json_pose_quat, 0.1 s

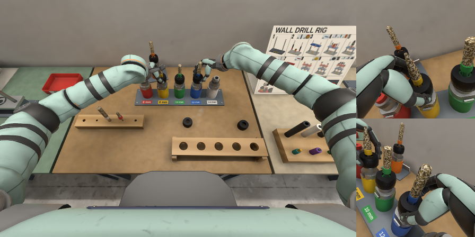R 575 -91 927, -18 42 -89, 93 37 -1, 38, tips 13 13 105, 20 63 105, 5 63 105. L 575 76 928, 13 -45 -89, -96 -27 0, 38, tips 14 -12 104, 20 -63 105, 6 -63 105. Base. Head 0 56. Camera 106 0 1395, 49 0 -87, 0 -100 0
{"right": {"position": [0.575, -0.091, 0.927], "rotation": [0.196, -0.547, -0.804, -0.128], "gripper": 0.038, "thumb": [0.013, 0.013, 0.105], "index": [0.020, 0.063, 0.105], "middle": [0.005, 0.063, 0.105]}, "left": {"position": [0.575, 0.076, 0.928], "rotation": [0.144, 0.774, -0.587, 0.191], "gripper": 0.038, "thumb": [0.014, -0.012, 0.104], "index": [0.020, -0.063, 0.105], "middle": [0.006, -0.063, 0.105]}, "base": [0.000, 0.000, 0.000], "head": [0.000, 0.979]}

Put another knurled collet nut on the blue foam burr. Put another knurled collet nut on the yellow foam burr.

{"right": {"position": [0.573, -0.090, 0.926], "rotation": [0.171, -0.692, -0.681, -0.168], "gripper": 0.023, "thumb": [0.014, 0.029, 0.102], "index": [0.019, 0.055, 0.103], "middle": [0.006, 0.056, 0.103]}, "left": {"position": [0.575, 0.077, 0.928], "rotation": [0.172, 0.691, -0.682, 0.169], "gripper": 0.023, "thumb": [0.014, -0.028, 0.102], "index": [0.019, -0.054, 0.104], "middle": [0.006, -0.055, 0.103]}, "base": [0.000, 0.000, -0.001]}
